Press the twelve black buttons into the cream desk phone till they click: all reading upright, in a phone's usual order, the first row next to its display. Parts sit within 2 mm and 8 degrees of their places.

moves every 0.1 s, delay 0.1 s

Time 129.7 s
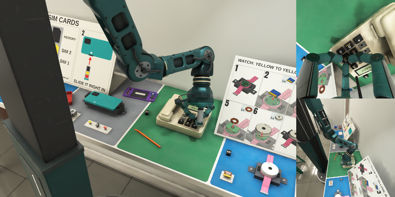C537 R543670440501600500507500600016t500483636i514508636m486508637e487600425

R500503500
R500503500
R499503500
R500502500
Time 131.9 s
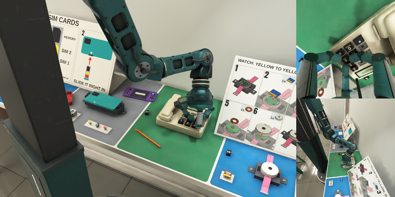C537 R543672440502600501507499600023t500480636i517510636m483510637e487600425

R500497500
R499496500i501501500
R499496500
hold
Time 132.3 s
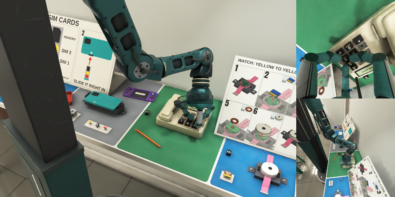C537 R543671440502600501507499600024t500480636i517510636m483510637e487600425

hold
Rm501499499
Rt500505500i495497500m505497499
R500500500500500501500i491495500m505497500
Ri496498500
R500500500499500502500t500504500i495497500m504498500
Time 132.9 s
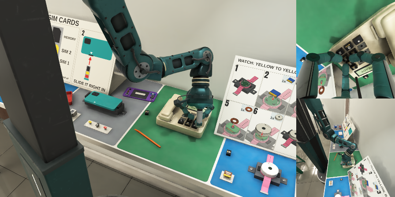C537 R542671440502600501507499600017t500483636i514508637m486508636e487600425

Rm504498500
R501501500t500504500
R501502500t500500499i498499499m502499499
R500503500t500503498i495497497m505497497
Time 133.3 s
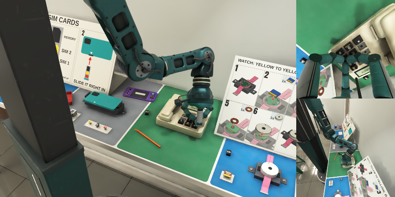C537 R542671440500600500507500600007t500487636i510506637m490506637e488600426

R500503499t500501500i499499499m501499499
R500504499t500502499i497498498m503498498
R500504500t500504498i495497496m505497496
R500503501t500500501i502501501m499501501
